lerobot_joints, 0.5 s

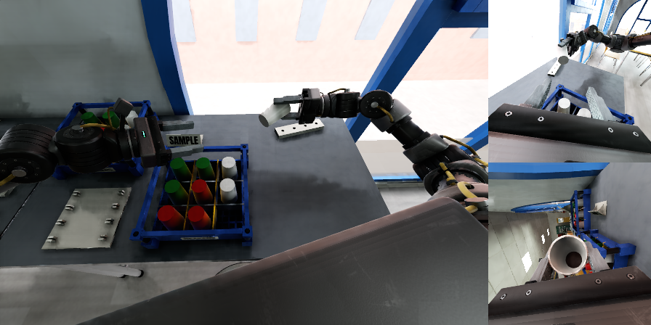R joints 31 56 -23 100 -44 32 -44, 552 -265 1068, 34 94 -11, 10 -15 -98, 56. L joints 74 44 -78 126 -24 -4 -105, 461 5 1117, 15 -95 -29, -99 -13 -11, 68. Torso joints 764. Base. Head -17 54. Camera 120 -21 1450, 56 -17 -81, -29 -96 0
{"right_j1.pos": 30.9, "right_j2.pos": 56.0, "right_j3.pos": -23.4, "right_j4.pos": 99.9, "right_j5.pos": -44.0, "right_j6.pos": 32.1, "right_j7.pos": -44.3, "right_grip.pos": 51, "left_j1.pos": 73.8, "left_j2.pos": 43.6, "left_j3.pos": -78.1, "left_j4.pos": 126.3, "left_j5.pos": -23.6, "left_j6.pos": -3.9, "left_j7.pos": -104.7, "left_grip.pos": 62, "t1.pos": 764.3, "forward.pos": 0.0, "left.pos": 0.0, "turn_left.pos": 0.0, "pan.pos": -17.1, "tilt.pos": 54.4}

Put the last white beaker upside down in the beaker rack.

{"right_j1.pos": 19.2, "right_j2.pos": 36.1, "right_j3.pos": -17.8, "right_j4.pos": 111.4, "right_j5.pos": -30.5, "right_j6.pos": 20.5, "right_j7.pos": -25.6, "right_grip.pos": 42, "left_j1.pos": 65.4, "left_j2.pos": 36.0, "left_j3.pos": -76.0, "left_j4.pos": 124.8, "left_j5.pos": -9.4, "left_j6.pos": -18.0, "left_j7.pos": -106.4, "left_grip.pos": 62, "t1.pos": 764.6, "forward.pos": -0.1, "left.pos": 0.0, "turn_left.pos": 0.0, "pan.pos": -17.1, "tilt.pos": 54.4}
